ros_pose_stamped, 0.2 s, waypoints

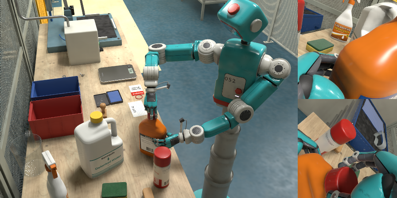R 363 -233 221, -1 0 -100, 86 51 -1, 29, tips 10 12 82, 20 48 82, 3 54 83, -6 29 37, -14 27 34. L 373 -206 115, -6 -96 -26, -100 6 0, 52, tips 10 8 81, 16 -54 83, 3 -54 85, -8 -53 81, -18 -51 73. Camera 1173 227 988, -69 -41 -60, -51 86 0
right_pose: {position: {x: 0.3626, y: -0.2334, z: 0.2213}, orientation: {x: -0.495, y: -0.869, z: 0.003, w: 0.005}}
right_gripper: {position: 0.0292}
right_thumb: {thumb_x: 0.0105, thumb_y: 0.0119, thumb_z: 0.0821}
right_index: {index_x: 0.0197, index_y: 0.0483, index_z: 0.0824}
right_middle: {middle_x: 0.0025, middle_y: 0.0537, middle_z: 0.0826}
right_ring: {ring_x: -0.0063, ring_y: 0.0285, ring_z: 0.0373}
right_little: {little_x: -0.0142, little_y: 0.0274, little_z: 0.0340}
left_pose: {position: {x: 0.3727, y: -0.2056, z: 0.1151}, orientation: {x: 0.545, y: -0.579, z: 0.414, w: 0.444}}
left_gripper: {position: 0.0519}
left_thumb: {thumb_x: 0.0105, thumb_y: 0.0080, thumb_z: 0.0808}
left_index: {index_x: 0.0163, index_y: -0.0536, index_z: 0.0834}
left_middle: {middle_x: 0.0030, middle_y: -0.0539, middle_z: 0.0845}
left_ring: {ring_x: -0.0077, ring_y: -0.0534, ring_z: 0.0812}
left_little: {little_x: -0.0182, little_y: -0.0513, little_z: 0.0727}

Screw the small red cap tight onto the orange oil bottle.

right_pose: {position: {x: 0.3633, y: -0.2339, z: 0.2206}, orientation: {x: -0.677, y: -0.736, z: 0.004, w: 0.002}}
right_gripper: {position: 0.0145}
right_thumb: {thumb_x: 0.0154, thumb_y: 0.0503, thumb_z: 0.0611}
right_index: {index_x: 0.0138, index_y: 0.0280, index_z: 0.0748}
right_middle: {middle_x: 0.0031, middle_y: 0.0316, middle_z: 0.0745}
right_ring: {ring_x: -0.0064, ring_y: 0.0287, ring_z: 0.0372}
right_little: {little_x: -0.0138, little_y: 0.0267, little_z: 0.0338}
left_pose: {position: {x: 0.3731, y: -0.2044, z: 0.1153}, orientation: {x: 0.544, y: -0.579, z: 0.413, w: 0.444}}
left_gripper: {position: 0.0374}
left_thumb: {thumb_x: 0.0112, thumb_y: -0.0229, thumb_z: 0.0808}
left_index: {index_x: 0.0133, index_y: -0.0279, index_z: 0.0758}
left_middle: {middle_x: 0.0029, middle_y: -0.0380, middle_z: 0.0803}
left_ring: {ring_x: -0.0077, ring_y: -0.0464, ring_z: 0.0803}
left_little: {little_x: -0.0182, little_y: -0.0512, little_z: 0.0727}
